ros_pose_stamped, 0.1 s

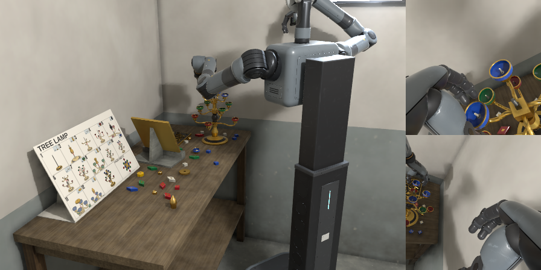R 422 -291 643, 0 1 -100, 99 16 1, 58, tips 17 10 123, 27 84 124, 6 84 124, -13 40 66. L 733 73 297, 1 -2 -100, -81 58 -2, 57, tips 16 -10 123, 27 -83 125, 6 -83 124, -13 -41 64. Base. Camera -1132 1181 810, 81 -48 -34, -51 -86 -2
right_pose: {position: {x: 0.4221, y: -0.2908, z: 0.6425}, orientation: {x: -0.649, y: -0.761, z: -0.006, w: 0.002}}
right_gripper: {position: 0.0575}
right_thumb: {thumb_x: 0.0170, thumb_y: 0.0097, thumb_z: 0.1234}
right_index: {index_x: 0.0269, index_y: 0.0835, index_z: 0.1245}
right_middle: {middle_x: 0.0056, middle_y: 0.0840, middle_z: 0.1242}
right_ring: {ring_x: -0.0131, ring_y: 0.0401, ring_z: 0.0662}
left_pose: {position: {x: 0.7333, y: 0.0726, z: 0.2972}, orientation: {x: -0.458, y: 0.889, z: -0.010, w: 0.000}}
left_gripper: {position: 0.0568}
left_thumb: {thumb_x: 0.0165, thumb_y: -0.0100, thumb_z: 0.1233}
left_index: {index_x: 0.0269, index_y: -0.0834, index_z: 0.1247}
left_middle: {middle_x: 0.0056, middle_y: -0.0833, middle_z: 0.1241}
left_ring: {ring_x: -0.0132, ring_y: -0.0406, ring_z: 0.0635}
base: {forward: 0.0000, left: 0.0000, turn_left: 0.000}

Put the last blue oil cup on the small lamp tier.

right_pose: {position: {x: 0.4220, y: -0.2906, z: 0.6426}, orientation: {x: -0.649, y: -0.761, z: -0.006, w: 0.002}}
right_gripper: {position: 0.0573}
right_thumb: {thumb_x: 0.0169, thumb_y: 0.0104, thumb_z: 0.1234}
right_index: {index_x: 0.0271, index_y: 0.0830, index_z: 0.1244}
right_middle: {middle_x: 0.0056, middle_y: 0.0841, middle_z: 0.1242}
right_ring: {ring_x: -0.0132, ring_y: 0.0399, ring_z: 0.0658}
left_pose: {position: {x: 0.7335, y: 0.0725, z: 0.3015}, orientation: {x: -0.458, y: 0.889, z: -0.010, w: 0.000}}
left_gripper: {position: 0.0578}
left_thumb: {thumb_x: 0.0166, thumb_y: -0.0094, thumb_z: 0.1233}
left_index: {index_x: 0.0271, index_y: -0.0837, index_z: 0.1247}
left_middle: {middle_x: 0.0056, middle_y: -0.0835, middle_z: 0.1241}
left_ring: {ring_x: -0.0133, ring_y: -0.0402, ring_z: 0.0661}
